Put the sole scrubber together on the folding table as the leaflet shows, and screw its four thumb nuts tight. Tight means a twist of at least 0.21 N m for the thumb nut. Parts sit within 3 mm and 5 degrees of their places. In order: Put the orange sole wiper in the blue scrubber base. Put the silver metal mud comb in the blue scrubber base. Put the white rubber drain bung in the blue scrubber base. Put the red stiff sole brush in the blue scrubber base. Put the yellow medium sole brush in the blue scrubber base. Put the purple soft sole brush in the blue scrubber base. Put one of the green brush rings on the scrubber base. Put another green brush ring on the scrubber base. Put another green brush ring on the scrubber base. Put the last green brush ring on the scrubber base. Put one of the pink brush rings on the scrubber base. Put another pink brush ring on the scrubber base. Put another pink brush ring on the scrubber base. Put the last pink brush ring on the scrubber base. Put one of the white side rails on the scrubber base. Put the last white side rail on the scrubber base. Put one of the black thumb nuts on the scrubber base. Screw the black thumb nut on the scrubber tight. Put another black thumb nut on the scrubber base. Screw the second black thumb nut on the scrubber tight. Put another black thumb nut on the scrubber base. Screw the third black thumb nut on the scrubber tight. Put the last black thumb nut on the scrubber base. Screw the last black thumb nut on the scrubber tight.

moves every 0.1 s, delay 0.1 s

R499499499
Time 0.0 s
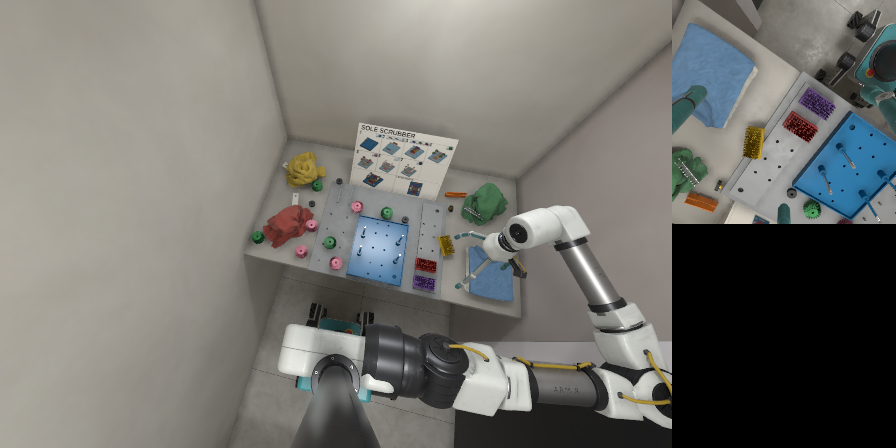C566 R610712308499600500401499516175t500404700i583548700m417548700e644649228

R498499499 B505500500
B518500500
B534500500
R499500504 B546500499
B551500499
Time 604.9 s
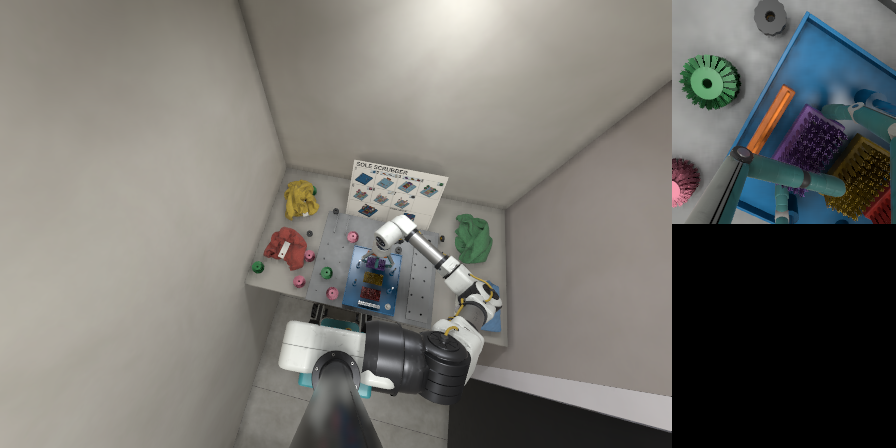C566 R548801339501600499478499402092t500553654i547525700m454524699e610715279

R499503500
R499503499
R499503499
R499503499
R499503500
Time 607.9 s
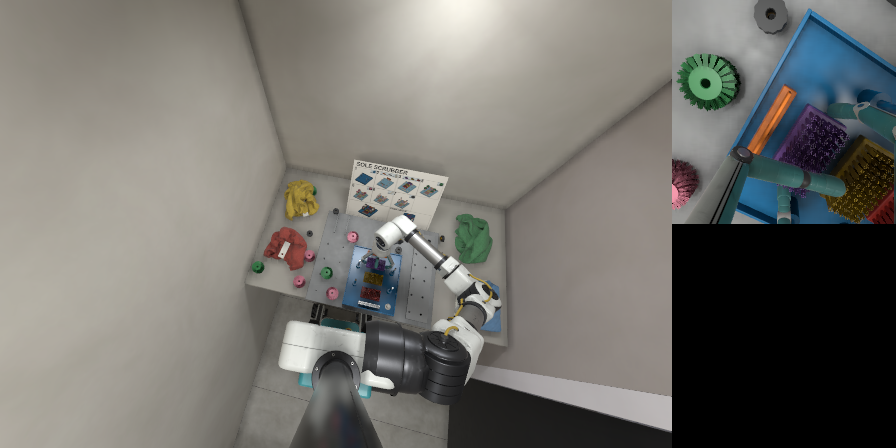C566 R548801339500600499478499402100t500553654i553531700m452528700e610715278

R499496500i498499500m486507499
R499493500i496498500m486507498
R499490500m497502499
R499489500500501500500m506497500
R499490500m509495500
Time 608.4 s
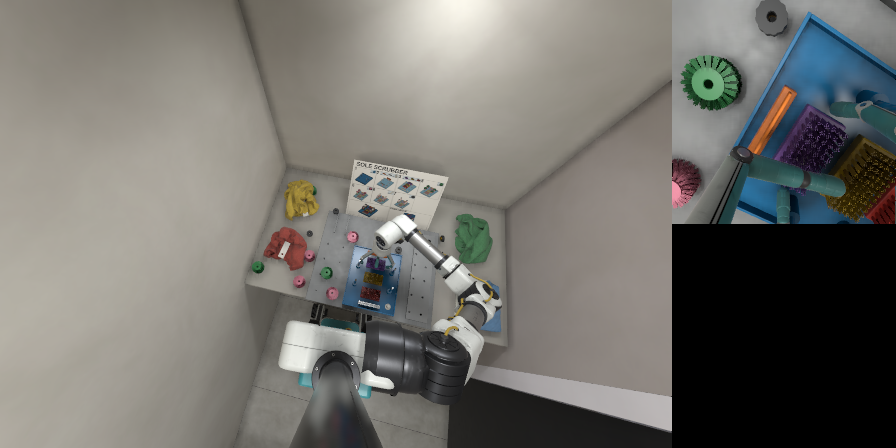C566 R548800339500600499478499402110t500553654i553531700m438535699e610714279

R499493500m507496500
Rm504498500
hold
hold
Rt500491511
Rt500484518
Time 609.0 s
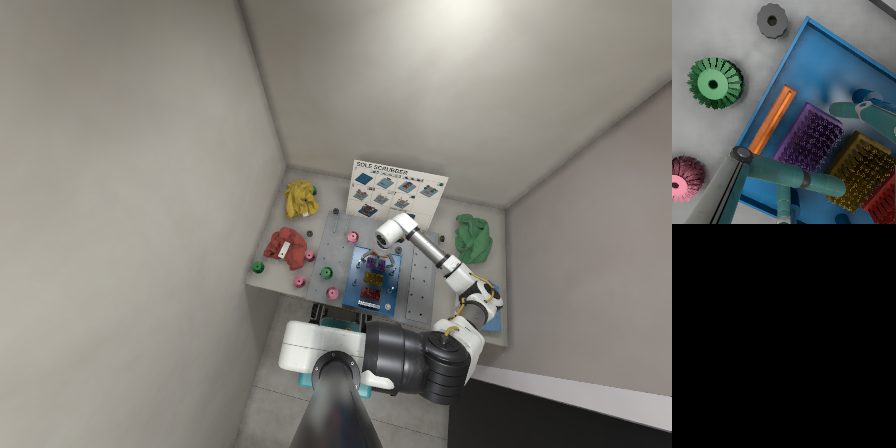C566 R548798340500600499478499403103t500553654i553531700m447530699e611714279

Rt500485516
Rt500491510
hold
hold
hold
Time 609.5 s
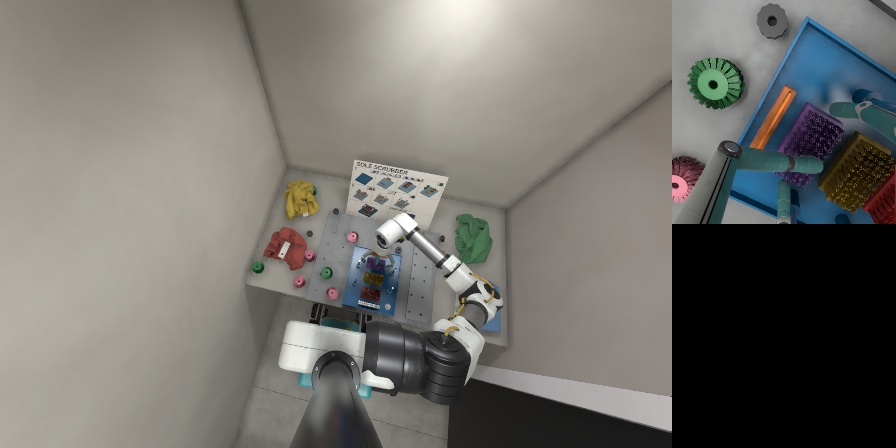C566 R548798340500600499478499403092t500535675i553531700m447530699e611714279

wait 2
R499500499
R499501499
R499503499
R499504500
R499504500
R499503499
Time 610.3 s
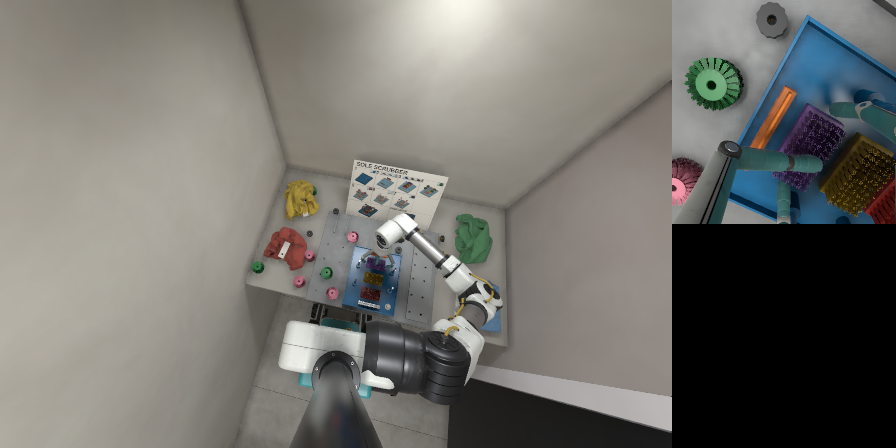C566 R548799340500600499478499403092t500535675i553531700m447530699e610714279

R499503499
R500503498
R499504498
R499504498t500499501
R499505498t500497503
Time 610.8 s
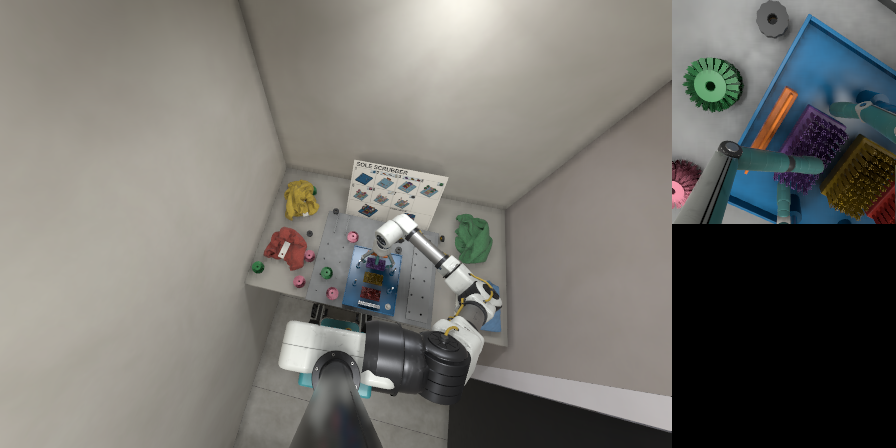C566 R548800340500600499477499403093t500537673i553531700m447530699e610714279

R499505497t500496505
Rt500494507
Rt500492509
Rt500491510
Rt500490510
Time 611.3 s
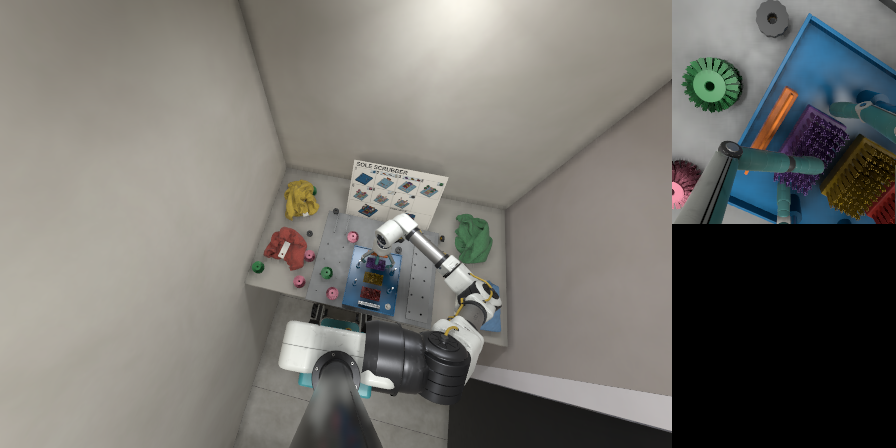C566 R548800340500600498478498403093t500537674i553531700m447530699e610714279

Rt500489510
R499506498t500489510
R499503498t500488511
R499498498
R499491499t500487510
R500484500
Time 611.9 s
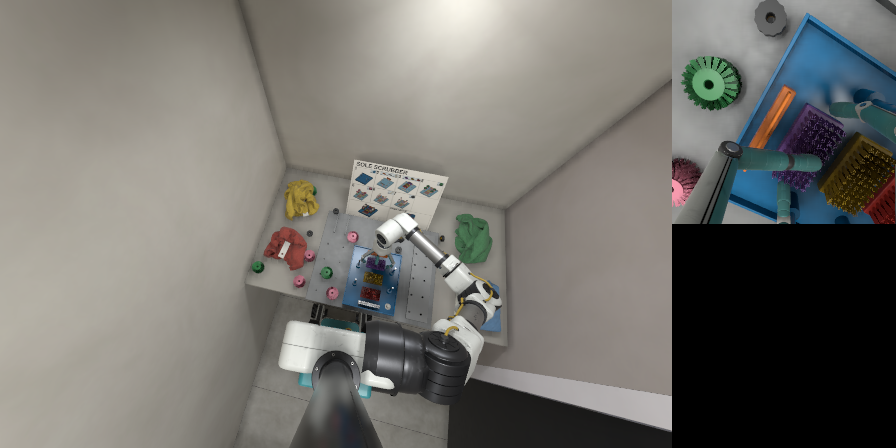C566 R548799340500600497478497403090t500533678i553531700m447530699e610714280

R501478502t500492504
R501475502t500503495
R500478502
hold
R499493501
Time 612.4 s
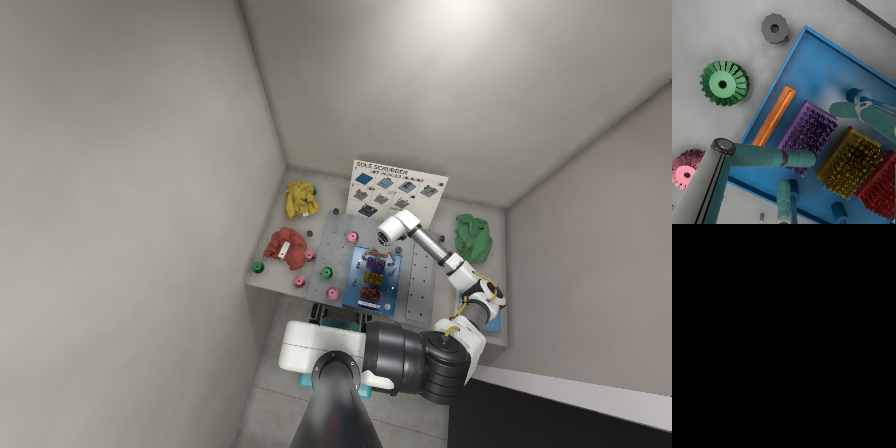C566 R548791340500600499478499403087t500529678i553531700m447530699e612712280

hold
R499498499
hold
R499498499t500472514i479488500m521488500
R500495503t500433522i483490500m517491500
R501491507
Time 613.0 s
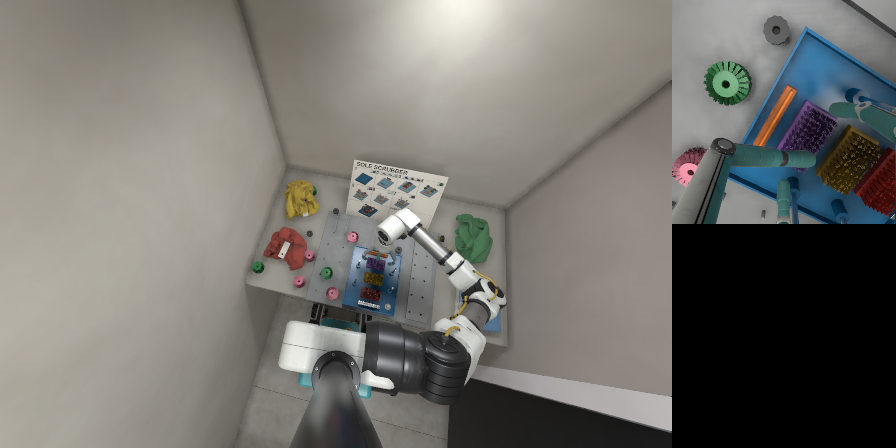C566 R548790341500600499478499403078t500524681i549528700m451528700e612711280

R503486513t500459507
R506484517
R509487524
R510492528t500499500
R510500529
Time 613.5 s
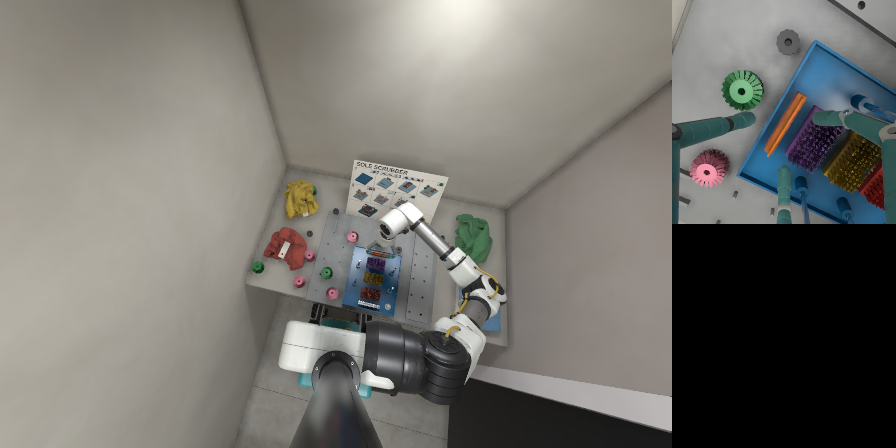C566 R551786347500600499478499403070t500458699i536521700m464521699e612709284

R509505526
R507508522
R506508518
R504506514
R503504511
